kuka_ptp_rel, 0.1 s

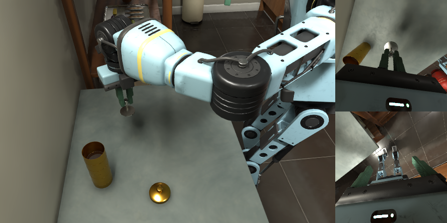R joints 103 29 -71 130 104 -104 103, 284 -95 316, 0 0 -100, 0 -100 0, 110. L joints 93 58 -84 86 86 -90 -18, 501 401 190, 0 0 -100, -72 -70 0, 14. Torso joints 504. Base. Camera 242 900 711, 18 -67 -72, -96 -27 0

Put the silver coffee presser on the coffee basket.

R: PTP_REL {A1 0.08, A2 -0.01, A3 0.04, A4 0.00, A5 0.04, A6 -0.03, A7 0.02}
L: PTP_REL {A1 0.82, A2 0.35, A3 0.11, A4 -3.45, A5 0.25, A6 -0.56, A7 -3.81}
L: GRIP(8.0)
